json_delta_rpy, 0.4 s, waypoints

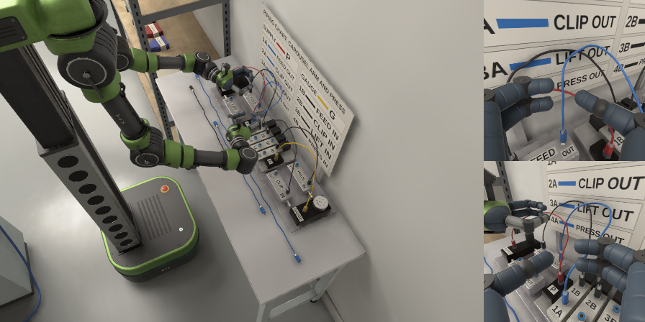R 541 -121 998, 72 69 -6, 69 -71 9, 22, tips 0 -20 130, 12 19 131, -12 19 131. L 628 19 999, 88 -47 -8, -48 -87 -10, 22, tips 0 20 130, 12 -19 130, -12 -19 130. Base. Camera 113 -953 2105, 23 49 -84, 90 -43 0

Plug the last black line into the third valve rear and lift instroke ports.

{"right": {"position": {"x": -44.5, "y": -9.7, "z": -15.8}, "rotation": {"roll": -21.2, "pitch": 8.0, "yaw": 2.3}, "thumb": {"thumb_x": 0.0, "thumb_y": -0.2, "thumb_z": 0.3}, "middle": {"middle_x": 0.0, "middle_y": 0.2, "middle_z": 0.1}}, "left": {"position": {"x": -57.4, "y": 40.1, "z": -16.1}, "rotation": {"roll": 19.7, "pitch": 10.9, "yaw": -4.8}, "thumb": {"thumb_x": 0.0, "thumb_y": 0.6, "thumb_z": -0.2}, "index": {"index_x": 0.0, "index_y": 0.2, "index_z": 0.0}, "middle": {"middle_x": 0.0, "middle_y": 0.2, "middle_z": -0.1}}, "base": {"forward": 0.0, "left": 0.1, "turn_left": 0.0}}
